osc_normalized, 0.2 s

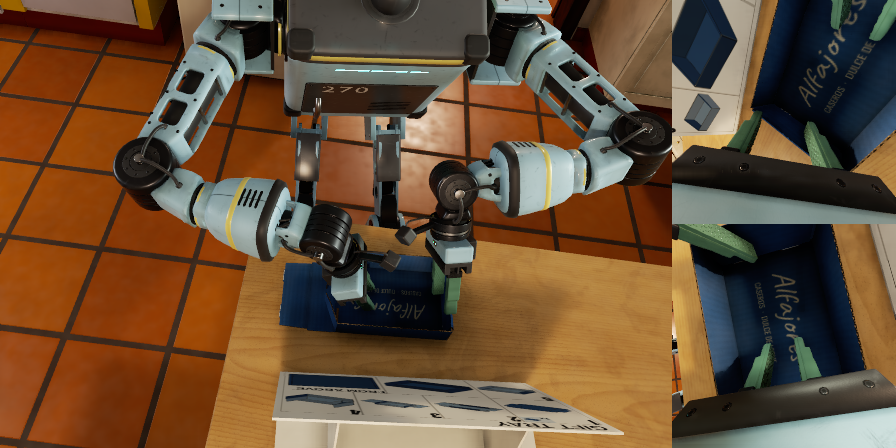R 505 -26 17, 5 43 -90, 99 -10 1, 30. L 529 105 51, 55 4 -84, -83 -5 -55, 60. Base. Camera 982 -192 942, -56 11 -82, 6 99 9

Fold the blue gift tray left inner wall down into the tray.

[0.000, 0.000, 0.000, 0.000, 0.000, 0.000, 0.45, -0.001, 0.001, -0.006, 0.000, 0.000, 0.000, -0.08, 0.000, 0.000, 0.000]
